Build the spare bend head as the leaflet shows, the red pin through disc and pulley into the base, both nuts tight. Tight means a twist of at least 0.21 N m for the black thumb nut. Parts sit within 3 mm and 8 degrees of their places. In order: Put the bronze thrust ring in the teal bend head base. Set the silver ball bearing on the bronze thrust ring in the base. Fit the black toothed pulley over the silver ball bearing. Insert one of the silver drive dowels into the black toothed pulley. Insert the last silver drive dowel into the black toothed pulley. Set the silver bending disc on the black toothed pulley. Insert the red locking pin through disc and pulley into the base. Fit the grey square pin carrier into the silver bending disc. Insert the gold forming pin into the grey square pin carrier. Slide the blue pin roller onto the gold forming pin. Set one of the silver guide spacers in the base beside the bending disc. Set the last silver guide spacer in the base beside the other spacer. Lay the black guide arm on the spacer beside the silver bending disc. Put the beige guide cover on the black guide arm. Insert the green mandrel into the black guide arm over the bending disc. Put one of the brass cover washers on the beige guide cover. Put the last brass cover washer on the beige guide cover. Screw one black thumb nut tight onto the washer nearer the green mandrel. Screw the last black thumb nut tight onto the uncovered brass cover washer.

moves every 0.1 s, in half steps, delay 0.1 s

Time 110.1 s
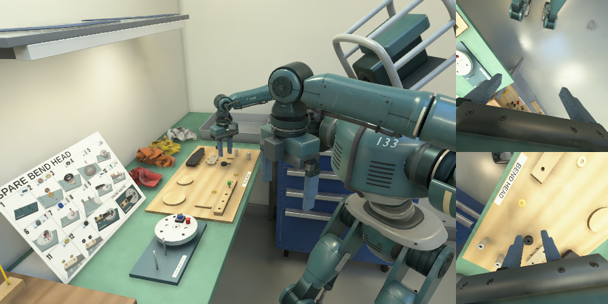C526 R493645545500600499417500445034e564584560 L522589376501600500551499414110e583546335

R535504604501506501500
R535504604501508501500
R535506601501508499500
R527520579
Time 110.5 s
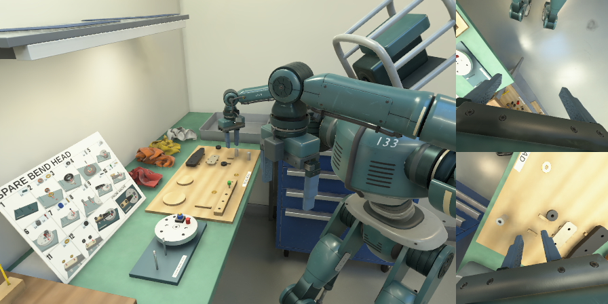C526 R501646567500600500414500449034e574583559 L522589376501600500551499414110e583546335

R517532550500502500500
R508526523501502501500
Re503508500
R500500500
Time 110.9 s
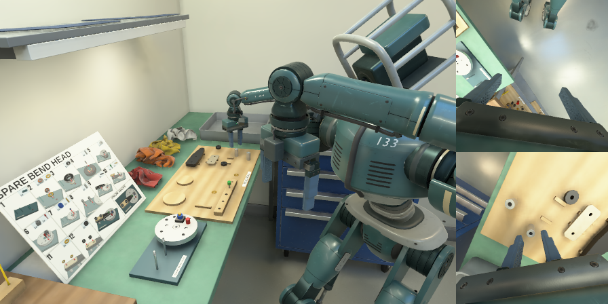C526 R505651576500600500413500451034e576584559 L522589376501600500551499414110e583546335

hold
hold
hold
R501512499
R503524500499500499500
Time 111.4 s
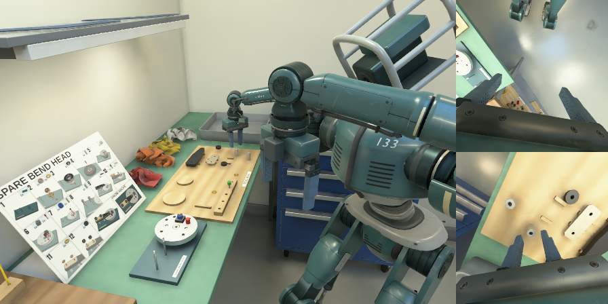C526 R505651576500600500413500451034e577585559 L522589376501600500551499414110e583546335

R503528500
R501526501
R500524500
R500522500
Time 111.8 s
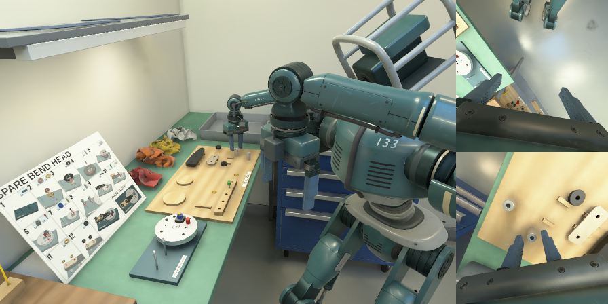C526 R505656576501600499413500451034e576586559 L522589376501600500551499414110e583546335

R500514500
hold
R500500500
R500500500500500500466
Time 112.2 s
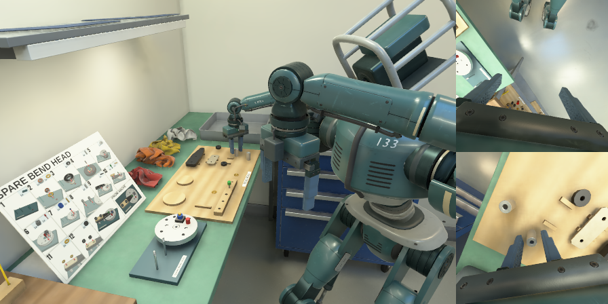C526 R505659576501600499413500451034e575586559 L522589376501600500551499414110e583546335

hold
hold
hold
hold
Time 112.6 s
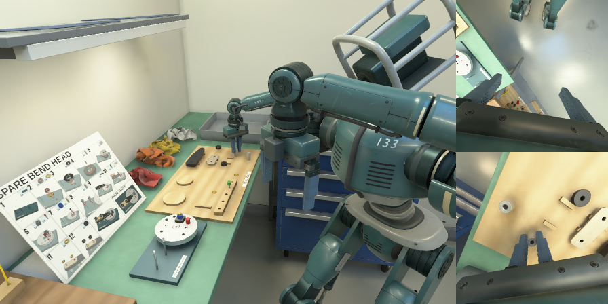C526 R505659576501600499413500451016e575586559 L522589376501600500551499414110e583546335

hold
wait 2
R496470487e507496499
R491444470500502500500e504488499
R479448437500506500500e494486500
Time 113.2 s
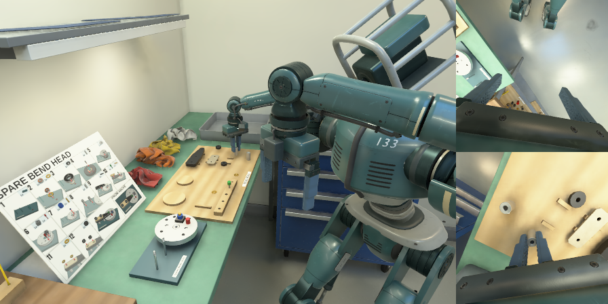C526 R504655574500600499413500451016e576586559 L522589376501600500551499414110e583546335

R469472409500510500500e477494502
R461484391500510500500
R461488389499510499500
R461488389499510499500
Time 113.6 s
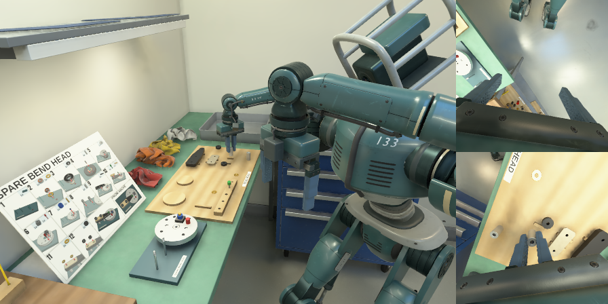C526 R497649556500600500410500457016e573584559 L522589376501600500551499414110e583545335

R462490390500512500500e443506501
R461490391499512501500e435512498
R461488391499510501500e425510494
R461488391499510499500e415512489
